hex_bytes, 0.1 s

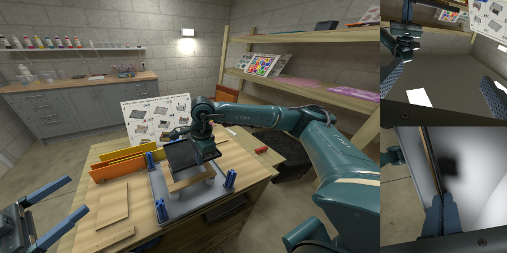R 35 360 322, 1 100 1, -40 0 91, 3. L -275 293 161, 61 -7 79, -79 0 61, 110. Base. Head -23 33. Camera 535, 0 54 84, 100 0 0

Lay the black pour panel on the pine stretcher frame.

85E7C489B7FB806802FFF800800800800800800000800800800800800
